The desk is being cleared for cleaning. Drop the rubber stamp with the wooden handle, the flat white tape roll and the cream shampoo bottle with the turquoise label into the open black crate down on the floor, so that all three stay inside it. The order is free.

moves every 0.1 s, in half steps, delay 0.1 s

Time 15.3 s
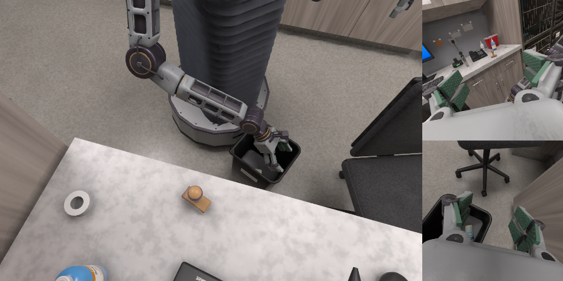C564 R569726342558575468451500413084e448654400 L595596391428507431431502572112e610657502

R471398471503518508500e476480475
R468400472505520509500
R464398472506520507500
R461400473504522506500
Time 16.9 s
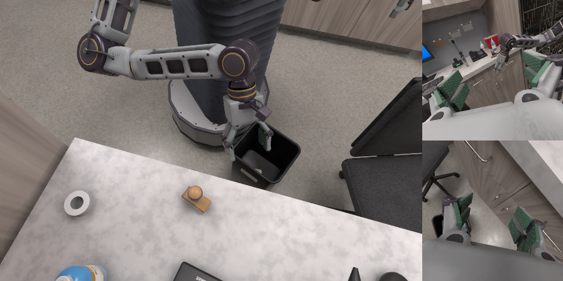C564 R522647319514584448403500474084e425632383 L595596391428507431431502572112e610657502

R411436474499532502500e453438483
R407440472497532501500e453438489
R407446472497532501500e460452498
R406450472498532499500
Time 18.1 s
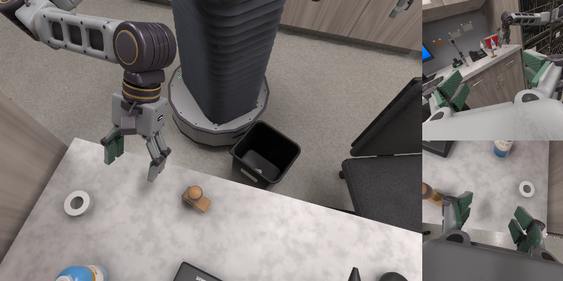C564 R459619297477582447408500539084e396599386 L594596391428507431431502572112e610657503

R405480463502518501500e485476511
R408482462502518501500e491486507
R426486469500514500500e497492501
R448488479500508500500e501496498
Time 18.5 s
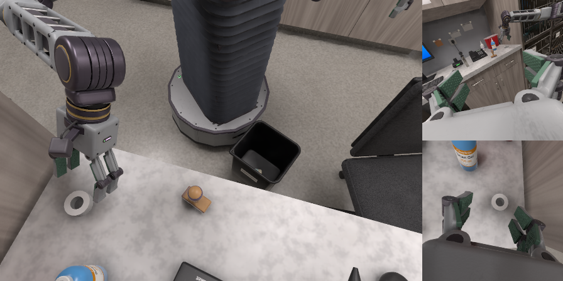C564 R438616287471583452414500552084e391592389 L594596391428507431431502572112e610657502

R472492490500504500500
hold
hold
hold
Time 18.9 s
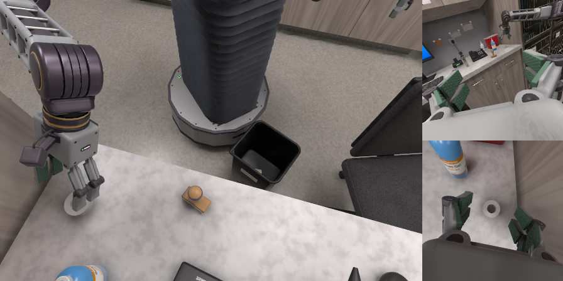C564 R433615285470583453416500554084e390590390 L594596391428507431431502572112e610657503

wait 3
R502496505
hold
hold
R498498504
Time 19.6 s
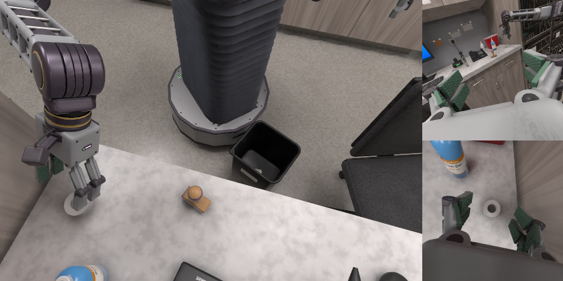C564 R433615285470583453416500554084e390590390 L594596391428507431431502572112e610657503

R495508502499504502500
R492520499497506501490
R487540490495508502500
R481554483494512504500
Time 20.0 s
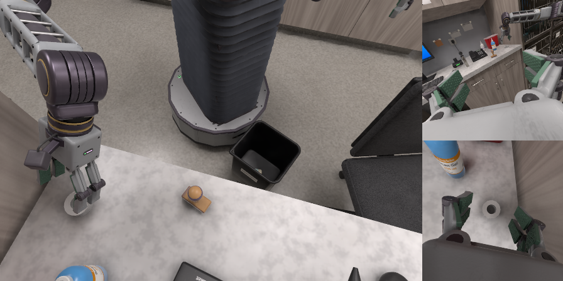C564 R432619284468582453418500557081e390591390 L594596391428507431431502572112e610657503

R483552484497510503500
R486540486
R489526491497502501500
R492516494
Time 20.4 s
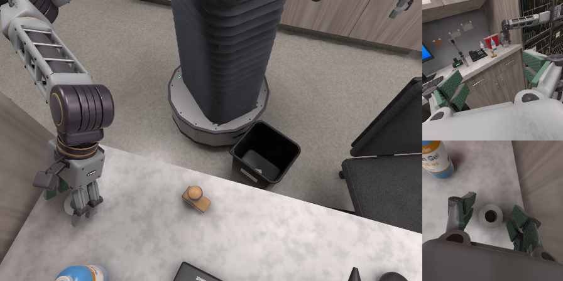C564 R428631280464581454421500562075e392596389 L594596390428507431431502572112e610657503

R496506498
hold
hold
R500496504500500500460
R500496504500500500460
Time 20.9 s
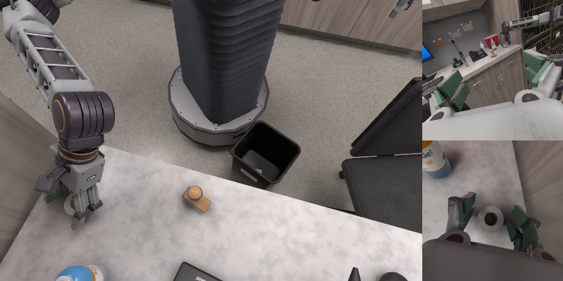C564 R428632279463580453421500562075e392597389 L594596391428507431431502572112e610657503

R500496504500500500460
R501496503500500500460
R499496502500500500490
R499496502500500500490
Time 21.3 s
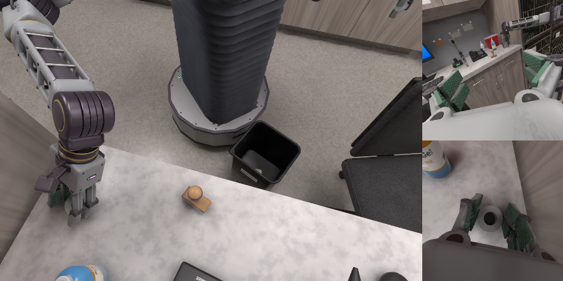C564 R428632279463580453421500562051e392597389 L594596391428507431431502572112e610657503

R500494504500500500490
R500486504500500500490
R500474504
R502458505497500501500
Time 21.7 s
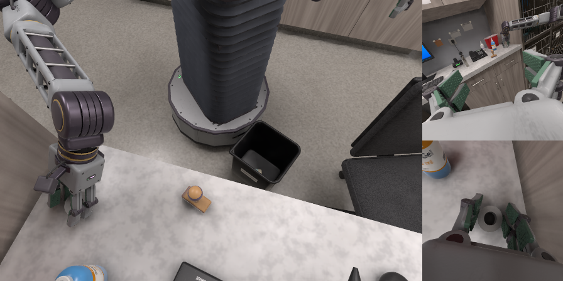C564 R428632279463580454421500562050e392597389 L594596390428507431431502572112e610657503

R501448507
R501454507
R501470507499500502500
R500486504
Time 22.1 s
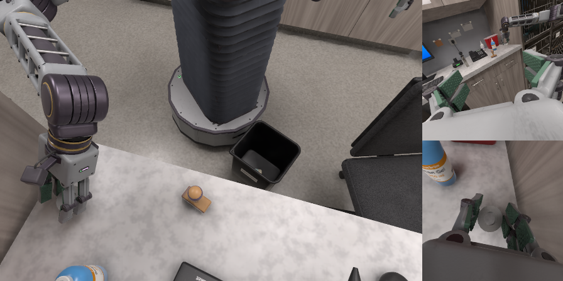C564 R428623280463580453421500562050e392595388 L594596391428507431431502572112e610657503

R498492504
hold
hold
R514494514500496500500
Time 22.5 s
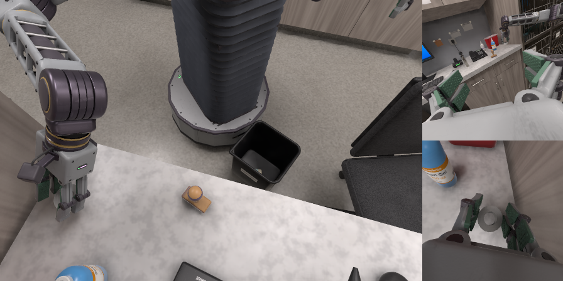C564 R428621280462579452421500562050e392594388 L594596390428507431431502572112e610657503

R531490526501488498500
R552486541501480498500
R567484554501474498500e479464519
R568490556503472499500e482462516
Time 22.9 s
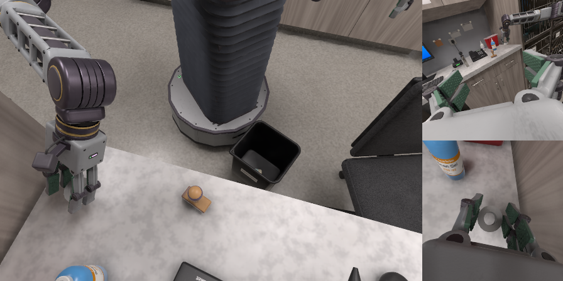C564 R434620284467580449416500555050e390590390 L594596390428507431431502572112e610657503

R560496549504474500500e491496511
R556498543503476497500e499534508
R563502548503472497500e501538507
R575508559503466499500
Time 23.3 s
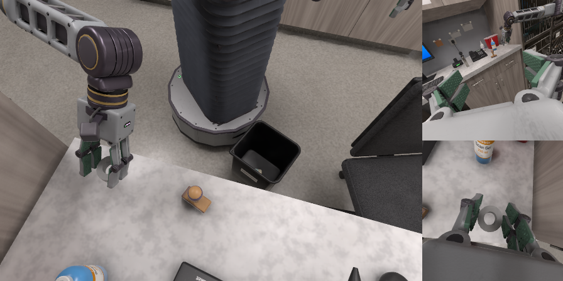C564 R449619295478581445407500537050e387588393 L595596391428507431431502572112e610657503

R585512566500464500500
R588520565503464499500
R586526559503462499500
R584532559503462499500 L501498503
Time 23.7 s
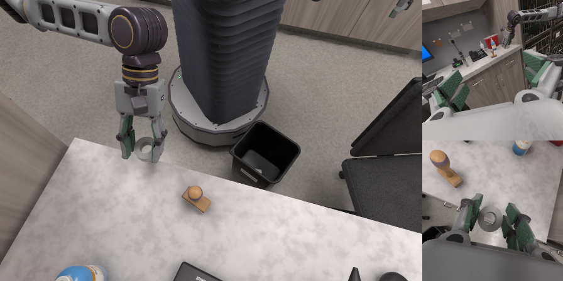C564 R467622308493581442401500511050e387594395 L594596391428507431431502572112e610657502

R584540559503462499500
R583544556501464498500
R581550555501464498500
R580554553503466499500
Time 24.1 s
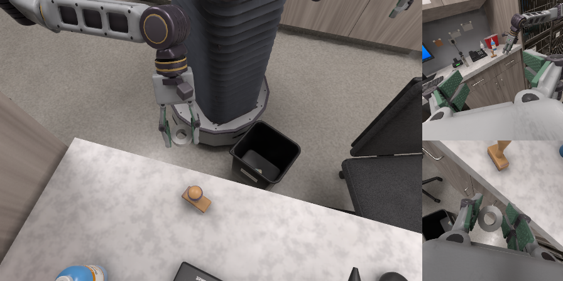C564 R485631320510582443401500483050e388596394 L594596391428507431431502572112e610657502

R578558552503466499500
R576562551500468500500
R573566550500470500500
R573570550501470498500
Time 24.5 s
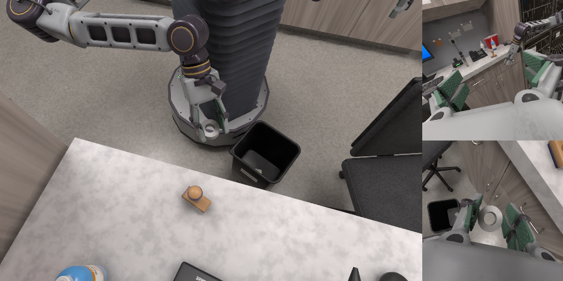C564 R503644331523582448409500459050e394609392 L595596391428507431431502572112e610657503

R568572545501470498500
R564574544500472500500
R564576544502474501500
R562578543503474499500
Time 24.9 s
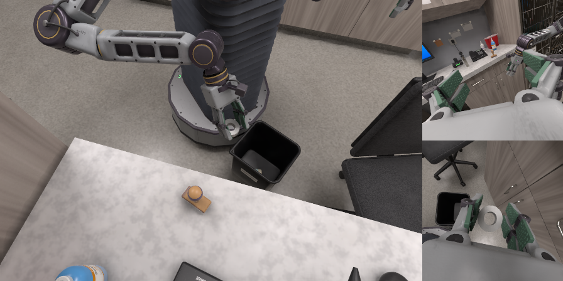C564 R518661341534583455421500439050e402622393 L595596391428507431431502572112e610657503

R559580542501474498500
R557584541500476500500
R553586539500478500500
R551586539500478500500
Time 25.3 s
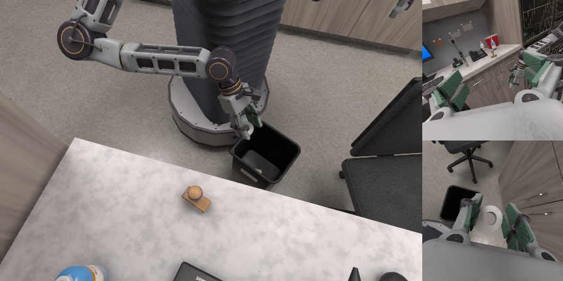C564 R533679350542583463434500425050e410633396 L595596391428507431431502572112e610657503

R549588538500480500500
R548590535500480500500
R545592534502480501500
R543592533502482501500
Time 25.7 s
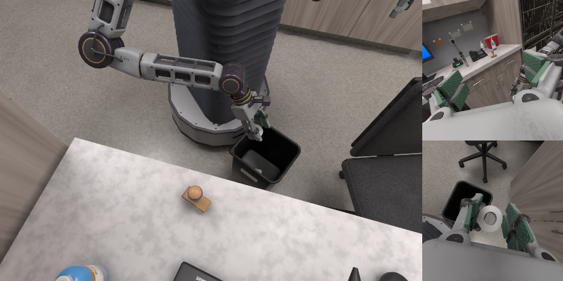C564 R545699359547583470447500415050e419642399 L595596391428507431431502572112e610657503

R541592532500484500500
R536594532500484500500
R533596531500484500500e548522505
R532598528500484500500
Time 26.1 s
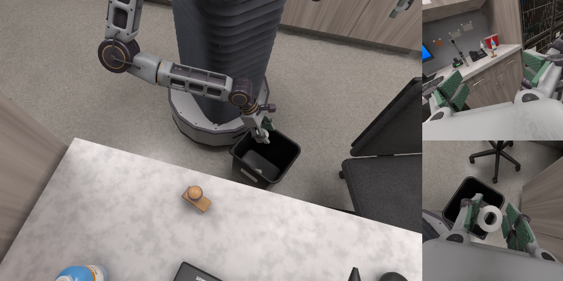C564 R555720366550583477459500409050e430649401 L595596391428507431431502572112e610657503

R531600526500486500500
R526600526502488501500
R521600524502488501500
R518602520500488500500
